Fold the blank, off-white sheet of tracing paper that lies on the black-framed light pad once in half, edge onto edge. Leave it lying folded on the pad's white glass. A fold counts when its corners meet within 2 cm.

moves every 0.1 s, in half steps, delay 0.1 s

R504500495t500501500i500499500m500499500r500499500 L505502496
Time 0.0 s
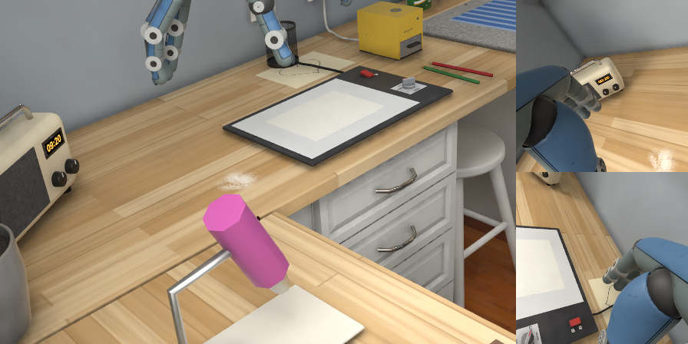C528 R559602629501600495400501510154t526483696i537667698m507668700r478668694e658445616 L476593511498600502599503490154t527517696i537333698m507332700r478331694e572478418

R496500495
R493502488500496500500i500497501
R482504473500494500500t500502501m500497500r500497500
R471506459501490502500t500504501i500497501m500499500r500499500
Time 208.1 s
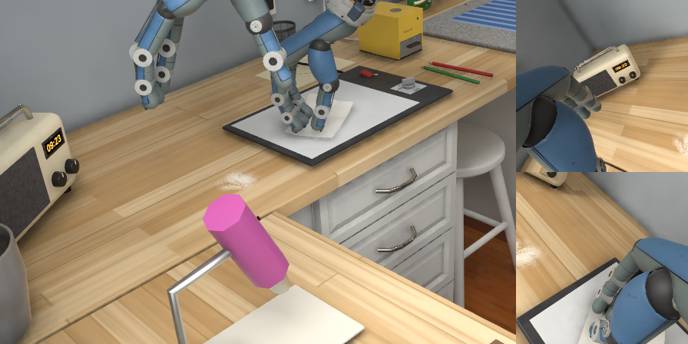C528 R509643563498599489409503542013t526556698i537595700m507594699r478595694e587484601 L474593490498600502599502490154t527517696i537333698m507332700r478331694e574476401

hold
R506508501
hold
hold
R506506501
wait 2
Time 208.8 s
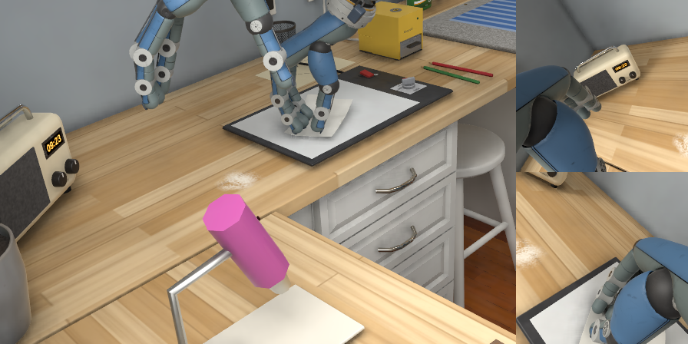C528 R509643563498599489409503542013t526556698i537594700m507594699r478595693e586484601 L474593490498600502599502490154t527517696i537333698m507332700r478331694e574476401

R507500502m500501501
R507496502499500498500
R507490502
R506484501496500498500
R506478501
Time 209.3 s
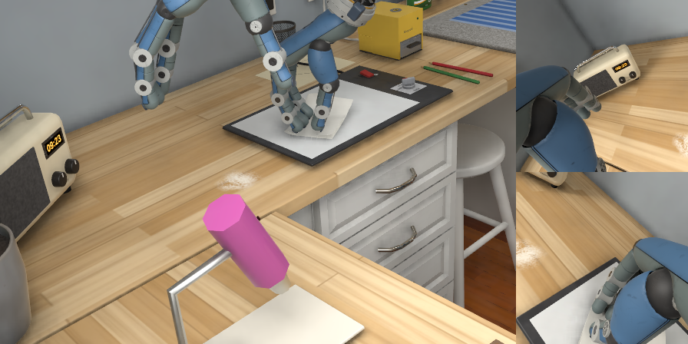C528 R509642563499599489409504542013t526555698i537594700m507595700r478595694e587484601 L474593490498600502599502490154t527517696i537333698m507332700r478331694e574476401

R506476501498500497500
R506474505
R506472505500500500500
R507468510501500502500
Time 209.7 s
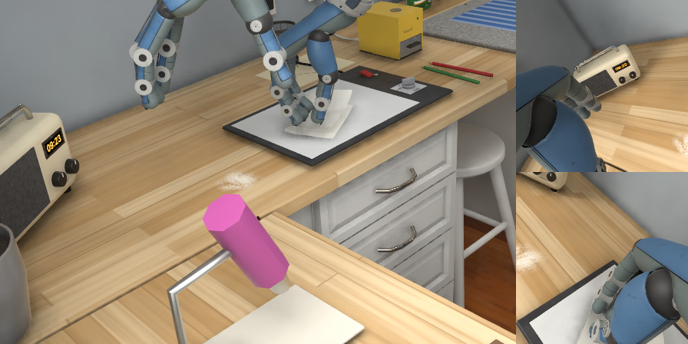C528 R509638563500599487409505542013t526555698i537594700m507595700r478595694e589481602 L474593490498600502599502490154t527517696i537333698m507332700r478331694e574476401

R511466514502500503500
R512468519
R514472525
R516478531503502500500
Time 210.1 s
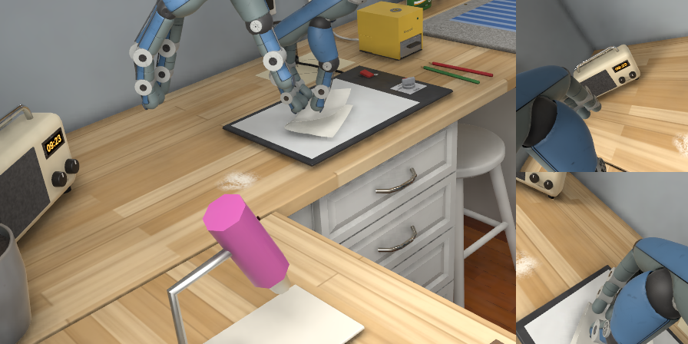C528 R510632566498599488409503541013t526555698i537594700m507595700r478595694e594476604 L474593490498600502599502490154t527517696i537333698m507332700r478331694e574476401

R518480537
R520486540
R522492541
R520498540
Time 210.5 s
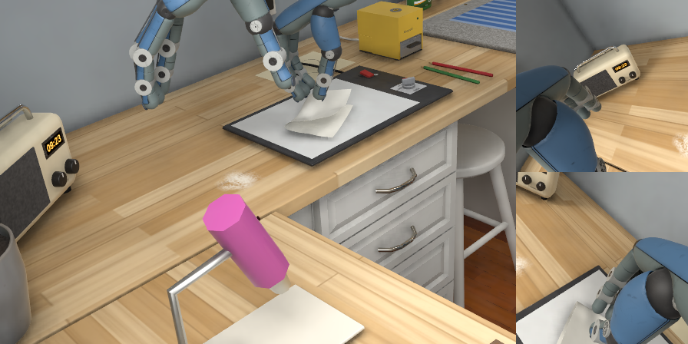C528 R512629571497599488409502542013t526555698i537594700m507595700r478595694e598473608 L474593490498600502599502490154t527517696i537333698m507332700r478331694e574476401

R521502537
R518504534
R519506531e478522494
R518508527e474524492
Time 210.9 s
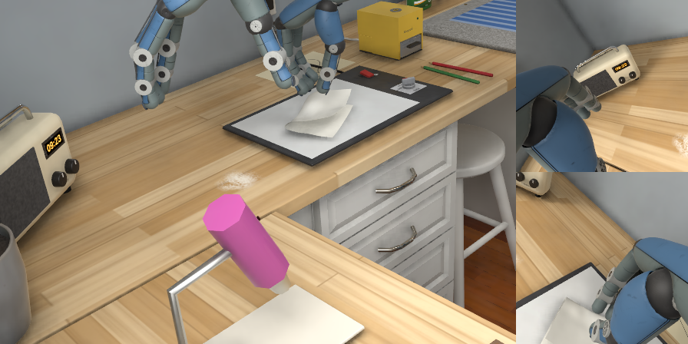C528 R514629576497599488409503542013t526555698i537594700m507595700r478595694e601473612 L474593491498600502599502490154t527517696i537333698m507332700r478331694e574476401

R517510525e472524489
Re468524484
hold
hold
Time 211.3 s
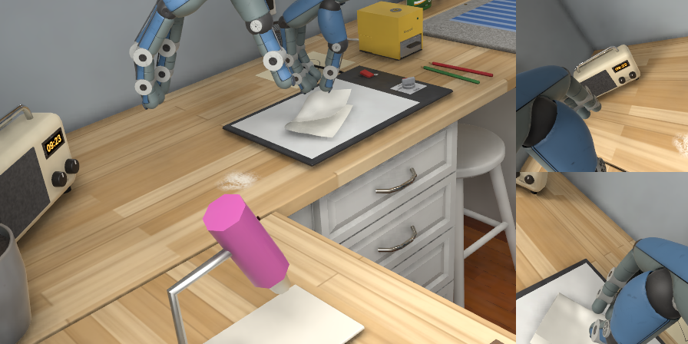C528 R515630580497599488409503542013t526555698i537594700m507595700r478595694e602474615 L474593491498600502599502490154t527517696i537333698m507332700r478331694e574476401

hold
R506502501
hold
Rt500498500i500501500m500501499r500502500
R502504499501500502500
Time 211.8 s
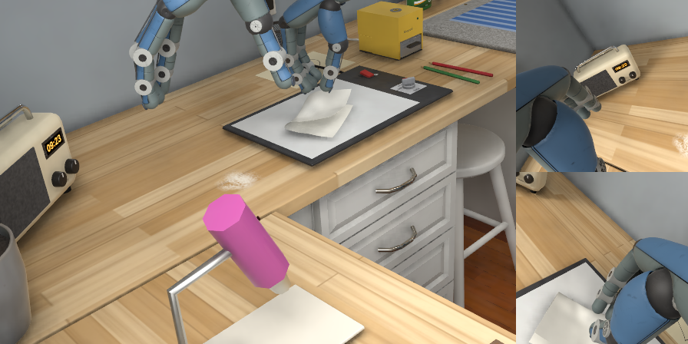C528 R515630580498599488409503542014t526555698i537595700m507595700r478595694e603474615 L474593491498600502599502490154t527517696i537333698m507332700r478331694e574476401

R499504496504500502500t500497500i500503500m500502500r500503500
R494506492507500502500i500502500
R493506490508500501500t500498500i500503500m500503500r500502500
R490506487509500498500m500502500
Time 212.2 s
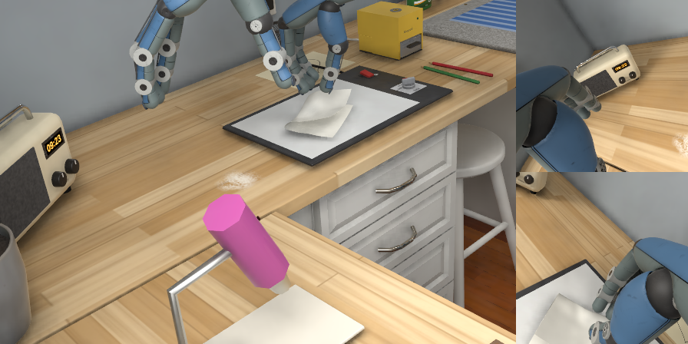C528 R514630579496599490409501542019t526552698i537597700m507597700r478598694e602475614 L474593491498600502599503490154t527517696i537333698m507332700r478331694e574476401

R489506488509500496500t500498500i500502500m500502500r500502500
R490508490508500497500
R493510490507500500500t500498500i500501500m500502500r500502500
R494514492504500499500i500501500
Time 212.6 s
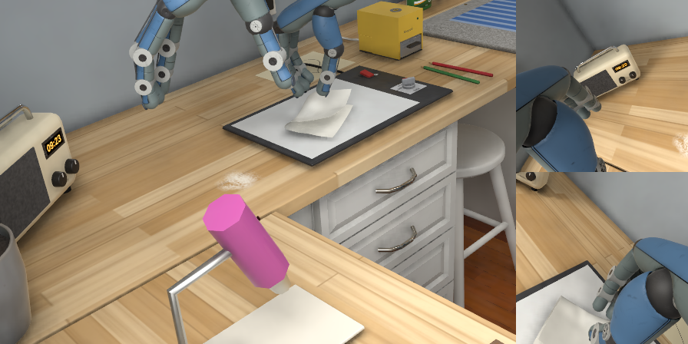C528 R512631578498600494409501542023t526551698i537599700m507599700r478600694e598474608 L474593490498600502599502490154t527517696i537333698m507332700r478331694e574476401

R495518494502500499500i500501500
R494520495499500496500i500501500
R495522496498500494500
R496522498
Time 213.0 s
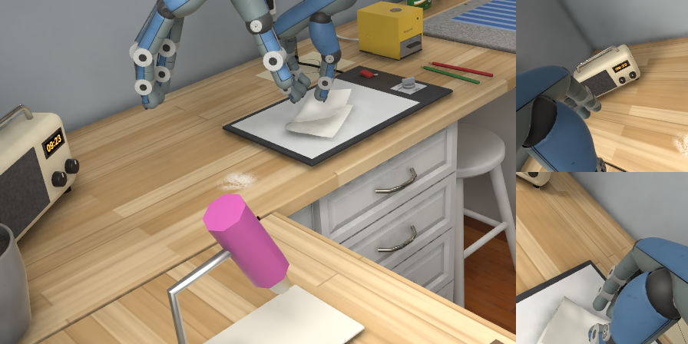C528 R511633577500600495409502542025t526550698i537600700m507600699r478601694e595475605 L474593491498600502599503490154t527517696i537333698m507332700r478331694e574476401

R499522498
R502522499
R503522498
R504522499501500502500
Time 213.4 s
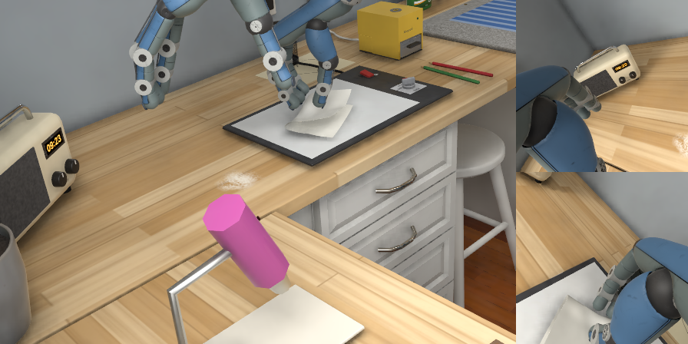C528 R509636576501600494409504542025t526550698i537600700m507600699r478601694e593477604 L474593490498600502599503490154t527517696i537333698m507332700r478331694e574476401

R506522498502500503500e456544478
R506520501e459544479
R507518500e460542480
R506516501502500503500e461542482
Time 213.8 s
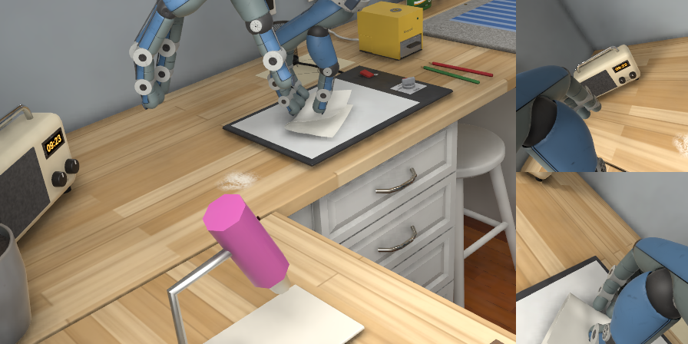C528 R509639576500600495409502541025t526550698i537600700m507600699r478601694e591480604 L474593490498600502599503490154t527517696i537333698m507332700r478331694e574476401

R506516501e462542483
R506516501e463542481
R506516501501502502500e464542482
R506514501500502503500e465540481
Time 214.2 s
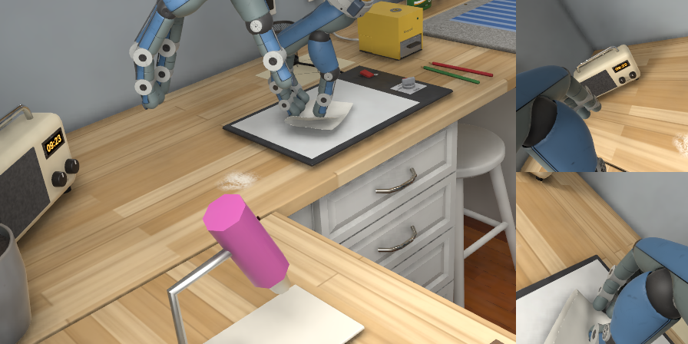C528 R509641576499600496409501541025t526550698i537600700m507600699r478601694e590482605 L474593490498600502599503490154t527517696i537333698m507332700r478331694e574476401

R506512501
R506510501501500502500
hold
R506504501
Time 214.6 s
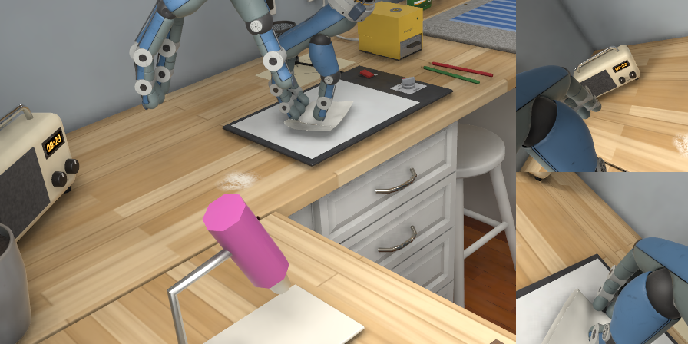C528 R509643576497600496409499542025t526550698i537600700m507600699r478601694e589484605 L474593491498600502599503490154t527517696i537333698m507332700r478331694e574476401

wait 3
Rt501499500m500501500r500501500
Rr501500500
hold
R503504500r500497500
Rt500503500i500498500m500499500r500494500
hold
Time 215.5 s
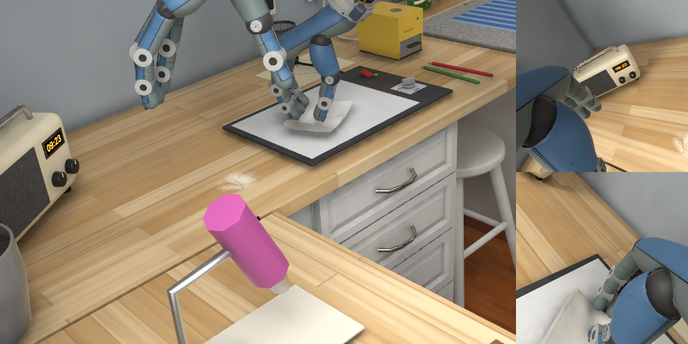C528 R509643576497600496409499542026t527549698i537600700m507601699r478600694e589484605 L474593490498600502599502490154t527517696i537333698m507332700r478331694e574476401

Rr500497500
R504502502t500503500i500498500m500499500r500498500
Rm500498500
R502504503
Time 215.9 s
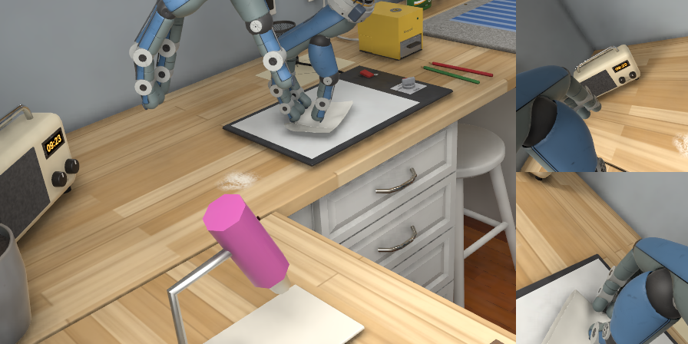C528 R509643576497600496409499542021t527553698i537598700m507600699r478595694e589484605 L474593490498600502599502490154t527517696i537333698m507332700r478331694e574476401

R501504502t500502500i500498500m500498500r500498500
Rm500498500
hold
R504502502i500499500m500498500r500498500
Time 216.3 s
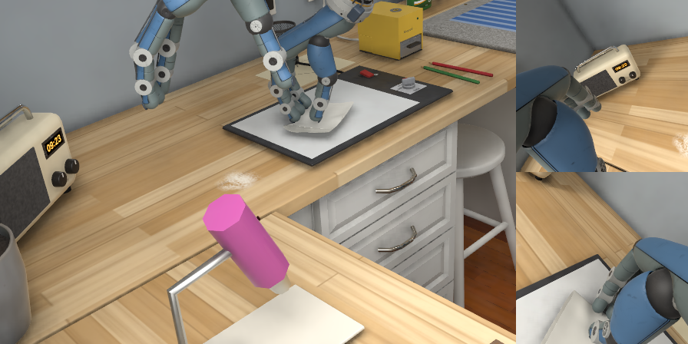C528 R508643576497600496409499542016t527554698i537595700m507597700r478592694e589484605 L474593490498600502599502490154t527517696i537333698m507332700r478331694e574476401

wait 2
Rr500499500
hold
R506500501501502502500t499500500r500502500
R506496501502502503500t499498500i500502500m500501500r500506500
R506492498i500503500r500507500
R506492498504502505500t500496500i500504500m500503500r500507500
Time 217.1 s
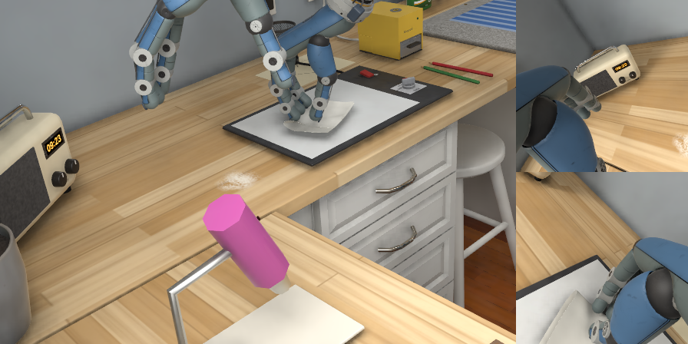C528 R508643576496600496409498542017t526554698i537595700m507597699r478593694e589484605 L474593490498600502599502490154t527517696i537333698m507332700r478331694e574476401

R506492498
Rt500495500i500504500m500505500r500505500
R506498501t500497500
R504500502499500496500t500494500i500506500m500506500r500506500
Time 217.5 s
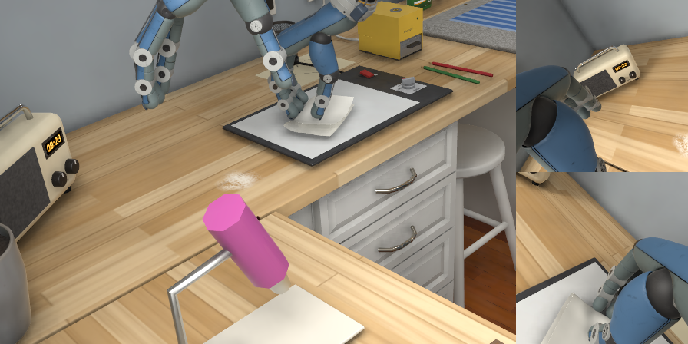C528 R509641576494600498410496543026t526549698i537600700m507601699r478601694e589483605 L474593490498600502599502490154t527517696i537333698m507332700r478331694e574476401

R504500505i500505500m500505500r500505500
R502500503498500494500t500494500i500506500m500505500r500506500
R505502504498500494500
hold
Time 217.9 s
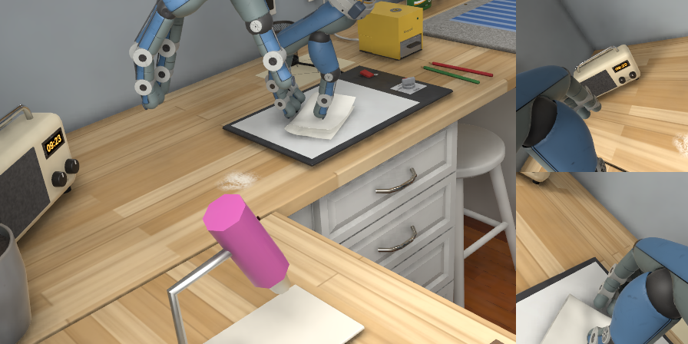C528 R509641576496600497410498543037t526543698i537606700m507607699r478607694e589482605 L474593490498600502599502490154t527517696i537333698m507332700r478331694e574476401

R505504504
R505506504500500497500m500501500
R505510504
R506512501
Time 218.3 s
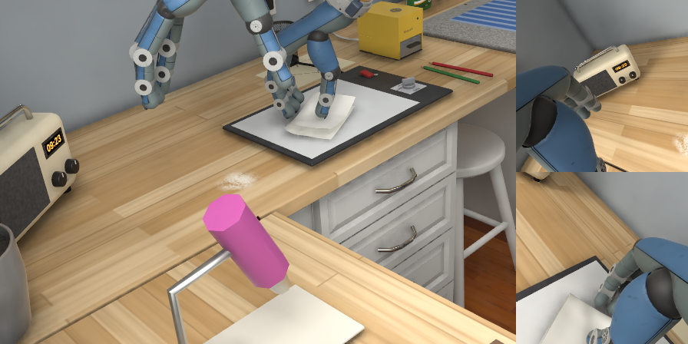C528 R509641577498600496409500542041t526541698i537608700m507608700r478609694e590482605 L474593490498600502599502490154t527517696i537333698m507332700r478331694e574476401

R506512501
R506512501
hold
hold
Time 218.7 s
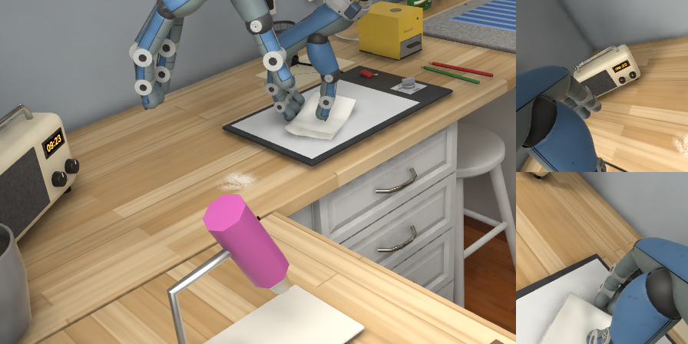C528 R509642577499600496409501542042t526541698i537608700m507609700r478609694e589483605 L474593490498600502599502490154t526517696i537333698m507332700r478331694e574476401

hold
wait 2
Rt501501500r500498500
Rr500497500
Rt501504500i500498500m500499500r500494500
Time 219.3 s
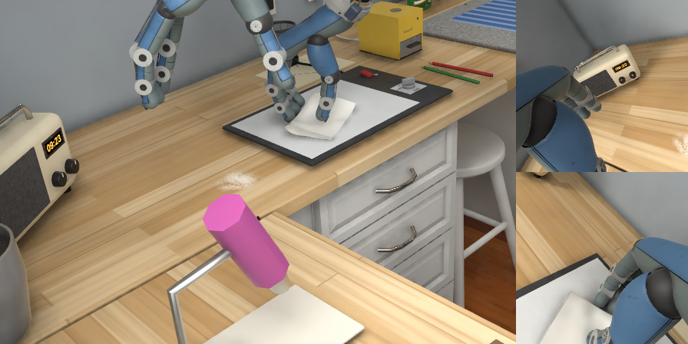C528 R509643577499600496409501542041t526541698i537608700m507609700r478608694e589483605 L474593490498600502599502490154t527517696i537333698m507332700r478331694e574476401

Rt500502500m500498500r500499500
R504502499t500502500m500499500r500497500
Rt500503500i500498500m500498500r500498500
Rr500497500
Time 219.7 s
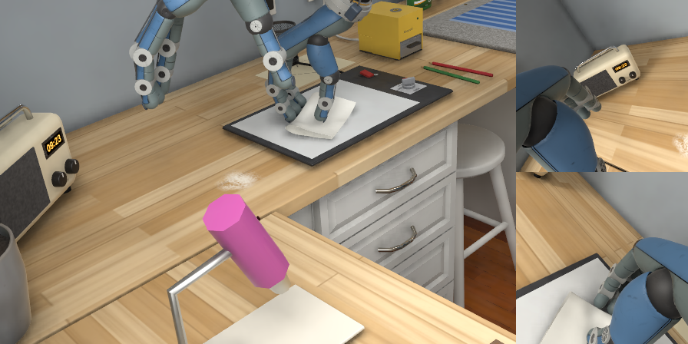C528 R509643577499600496409501542037t527544698i537606700m507607699r478605694e589483605 L474593490498600502599502490154t527517696i537333698m507332700r478331694e574476401

R503504500t500503499i500498499r500498500
Rt500503499i500498499m500498499r500497500
R502502503499500498500i500498500m500498500
R502502503
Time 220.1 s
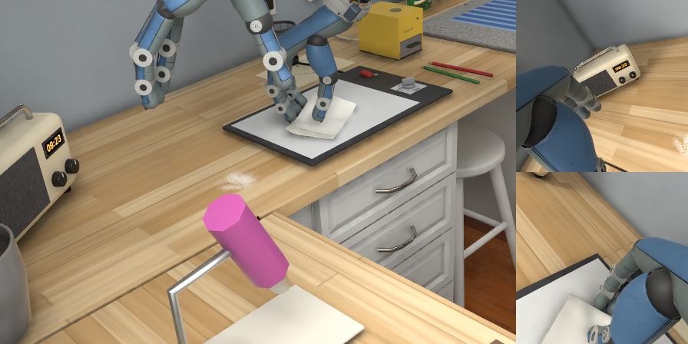C528 R508643576499600496409501542031t527548697i537604699m507605699r478601694e589483604 L474593490498600502599502490154t527517696i537333698m507332700r478331694e574476401

hold
hold
R502502503
hold
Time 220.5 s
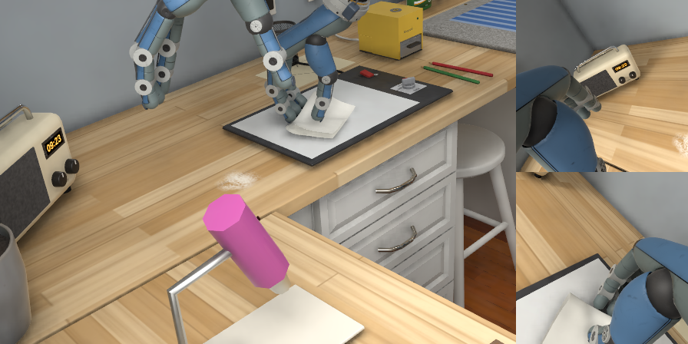C528 R508643577499600495409502542030t527548697i537604700m507604699r478600694e589483605 L474593491498600502599502490154t527517696i537333698m507332700r478331694e574476401

R501502502500502497500i500499500
hold
Rt500502500
Ri500498500m500499500r500499500
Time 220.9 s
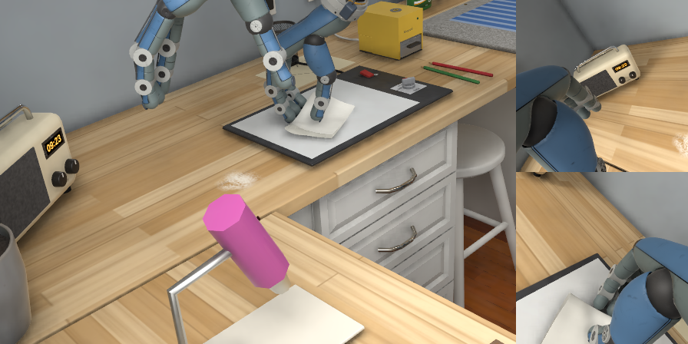C528 R508643577500600495410503543029t527549697i537603700m507604699r478600694e589483604 L474593490498600502599502490154t527517696i537333698m507332700r478331694e574476401

hold
Rt500501500
Rt500501500m500499500r500499500
Ri500499500
Rt500502500i500498500m500498500r500499500
R505500504500500497500t500503499i500497499
R505498504499500496500i500498499
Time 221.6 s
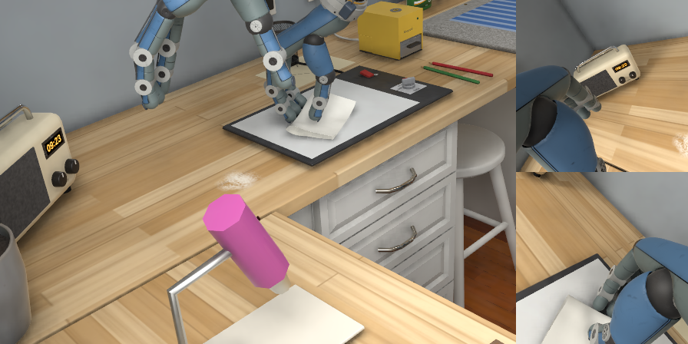C528 R508643577500600495410503543024t527551697i537601700m507602699r478598694e589483604 L474593490498600502599502490154t527517696i537333698m507332700r478331694e574476401

R504494505497500492500t499500500i500500499r500501500
R504492505496500491500t499495501i500503500m500502500r500504500
R505490506496500488500t499493502i500505501r500506500
R503490508496500488500t500493501i500505501m500503500r500506500
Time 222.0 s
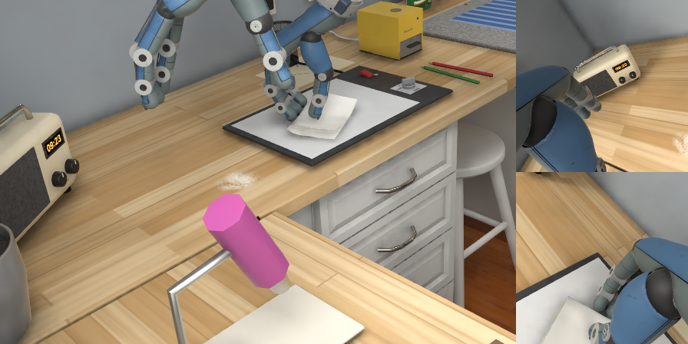C528 R508642577505600492410508542027t526549697i537602699m507603699r478602694e590481602 L474593490498600502599502490154t527517696i537333698m507332700r478331694e574476401

R502488506496500485500
R500484503496498485500t500497500i500503500m500503500r500503500
R497480502495498484500t500498500m500502500
R494476499492498483500t500497500i500503500m500503500r500503500e473536498
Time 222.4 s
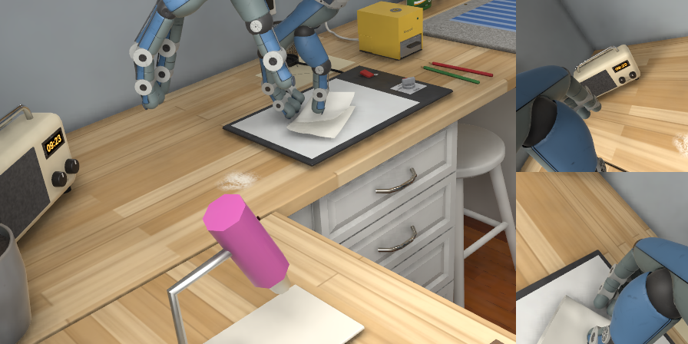C528 R507640578513599489410516541035t526545698i537605700m507605699r478606694e590478599 L474593491498600502599502490154t527517696i537333698m507332700r478331694e574476401

R495476504491500482500e475554534
R497476502490500480500t500495500i500504500m500504500r500504500
R498478501490500480500
R504482502490500480500t500495500i500504500m500505500r500505500
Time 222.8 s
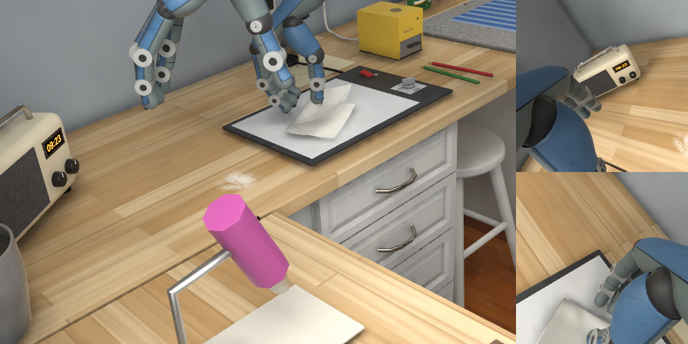C528 R506636578523596485413527540042t526541698i537609700m507609699r478610694e591477600 L474593490498600502599503490154t526517696i537333698m507332700r478331694e574476401

R507486500491498484500t500495500i500505500m500506500r500506500
R510488497494498489500
R515492493t500490500i500510500m500510500r500510500
R520494490500500500500t500496500i500504500m500503500r500504500
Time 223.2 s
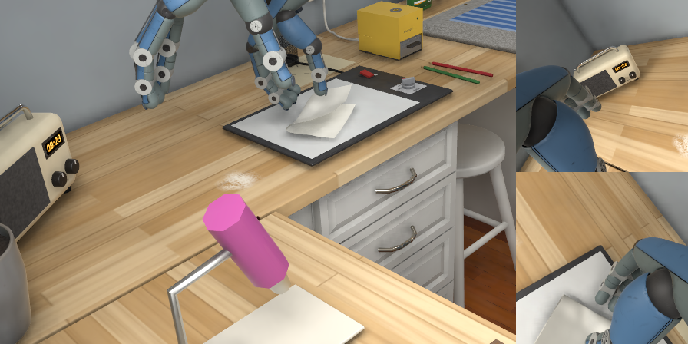C528 R507633579531593481415537538053t526536698i537614700m507615699r478616694e593482610 L474593491498600502599503490154t527517696i537333698m507332700r478331694e574476401

R524496489502500503500t500489500i500511500m500510500r500510500
R524498489502500506500t500497500i500503500m500502500r500502500
R523498490503500508500t500489500i500511500m500511500r500510500
R521502491504500509500t501497500i500502500m500502500r500502500
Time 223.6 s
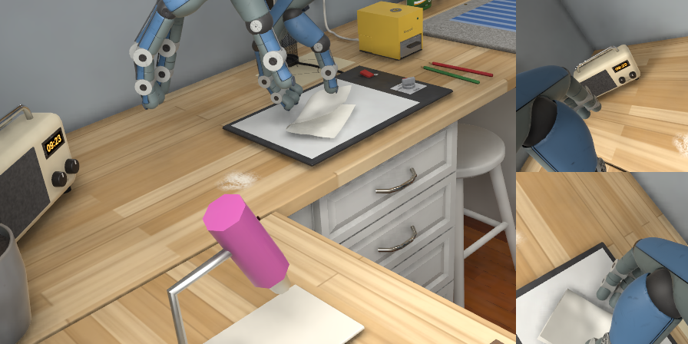C528 R511633577530594481415535539073t526526698i537624700m507624700r478625694e594479609 L474593490498600502599502490154t527517696i537333698m507332700r478331694e574476401

R520504490506500508500t501489500i500510500m500510500r500510500
R520506490507500510500t500497500i500502500m500502500r500503500
R519506488507500510500t500489500i500510500m500511500r500511500e464522462
R520508490507500510500t500497500i500502500m500503500r500503500
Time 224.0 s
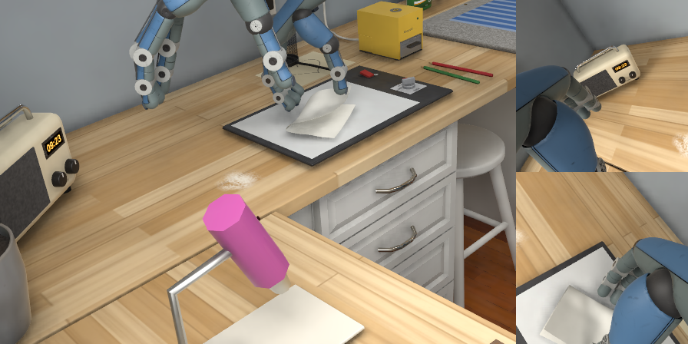C528 R513633576526595483413530539087t526518698i537631700m507631700r478632694e595475603 L474593491498600502599502490154t527517696i537333698m507332700r478331694e574476401

R517508489506500511500t500490500i500510500m500510500r500510500
R518508491504500509500t500490500i500511500m500510500r500510500
Rt500490500
R509504496
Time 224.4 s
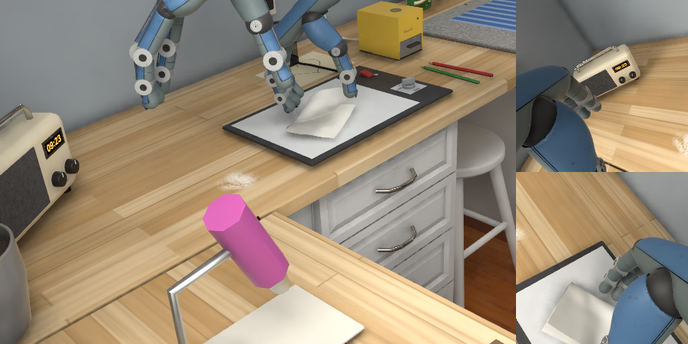C528 R516634575521597485412525540110t526507698i537643700m507643700r478644694e594470594 L474593490498600502599502490154t527517696i537333698m507332700r478331694e574476401

hold
hold
hold
hold
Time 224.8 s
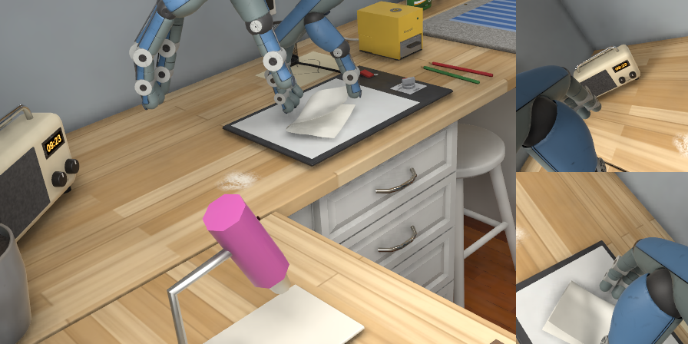C528 R516635575520597485412525540116t526504698i537646700m507646700r478646694e594470591 L474593490498600502599502490154t527517696i537333698m507332700r478331694e574476401

hold
hold
R502502496
R501502494
hold
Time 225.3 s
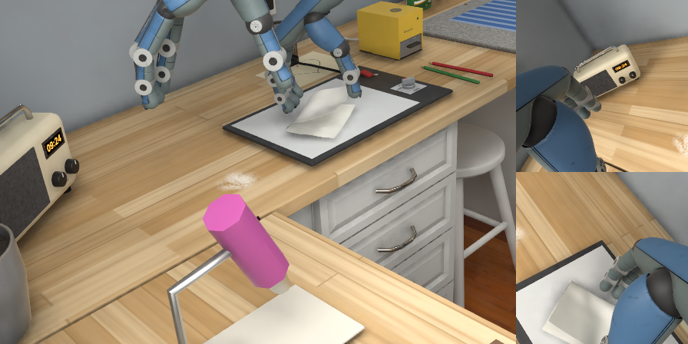C528 R516634575520597485412525540117t526504698i537646700m507646700r478646694e594470591 L474593490498600502599502490154t527517696i537333698m507332700r478331694e574476401

hold
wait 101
Rt500502500m500499500
R502500499500500500500t500503500i500499500r500498500
R500496500500500497500t500509501i500496501m500498500r500496500
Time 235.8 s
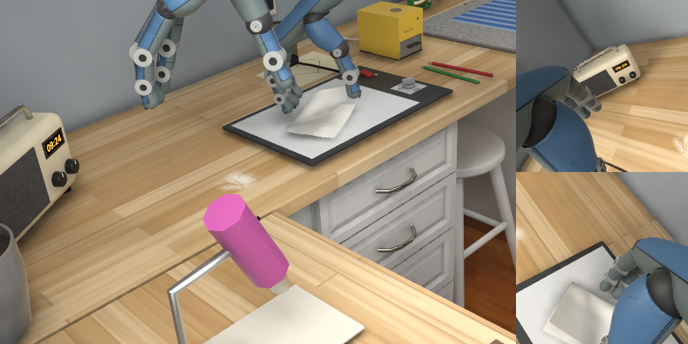C528 R516634575520597485412525540116t526504698i537646700m507645700r478646694e594470591 L474593490498600502599502490154t527517696i537333698m507332700r478331694e574476401

R496496501499500496500t500502500i500499500m500499500
R494494502t500509500i500496500m500497500r500495500
R493496500498498497500t500500499i500500499m500497500r500497500
R494496502498500497500t500503500i500497500m500495500r500495500
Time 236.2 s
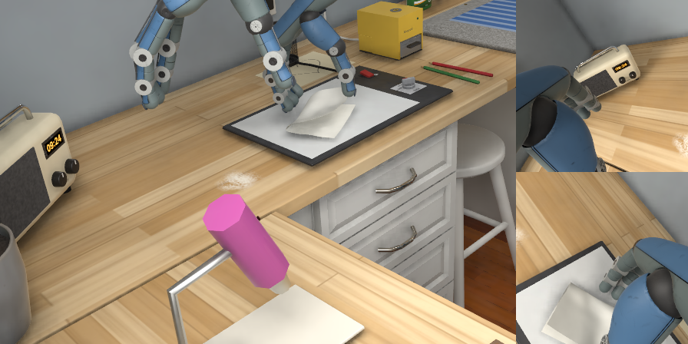C528 R515634576523596485413527540106t526511698i537643700m507643700r478641694e594471595 L474593490498600502599503490154t527517696i537333698m507332700r478331694e574476401

R493496500496500495500t500502500i500496500m500495500r500495500
R493496500498500494500t500505500i500491500m500492500r500495500
R491498502i500490500m500495500r500495500
R490498503498500497500t500507500m500492500r500492500
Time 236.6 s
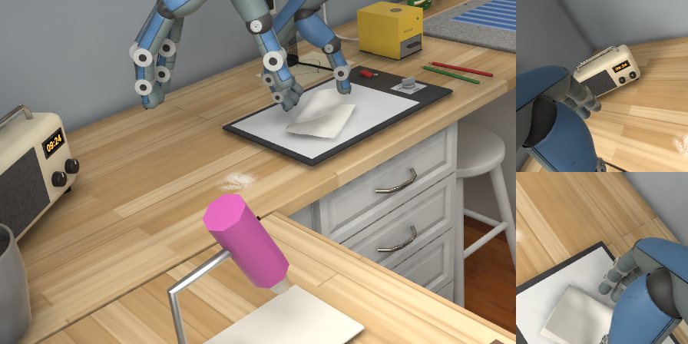C528 R514633576526595483414531540095t526515698i537636700m507636700r478636694e595473601 L474593490498600502599503490154t527517696i537333698m507332700r478331694e574476401

R487498503498500497500t500509500i500495500r500495500
R487500503496500495500i500492500m500491500r500492500
R485502504t500510500i500488500m500488500r500490500
R485504504498500497500t500501500i500498500m500499500r500495500
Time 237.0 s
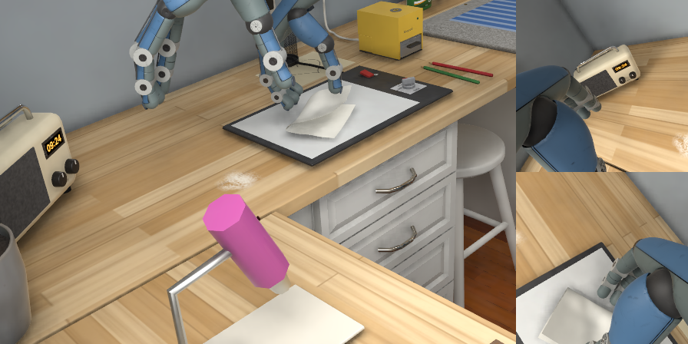C528 R511632577529594482415534540078t526523698i537627700m507627700r478628694e594477606 L474593490498600502599503490154t527517696i537333698m507332700r478331694e574476401

R487504503t501510499i500495499m500497499r500495500
R492504499501500502500t500503500i500494500m500495500r500495500
R496506498503500508500t500510500i500490500m500488500
R500508497507498512500t500503500i500498500m500498500r500496500
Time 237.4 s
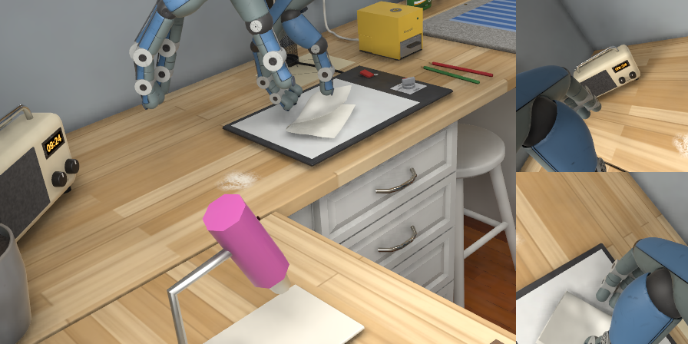C528 R509633578529594481415535539060t527531698i537617700m507618700r478619694e593480608 L474593491498600502599503490154t527517696i537333698m507332700r478331694e574476401

R504512495509500518500t501514498i500493499m500497499r500495500
R508516494511500522500t500502500i500495500m500495500r500495500e457510420
R512518493513500523500t499501500i500496500m500495500r500495500e455510408
R515518496514500522500t499499501i500497500m500496500r500496500e456520423
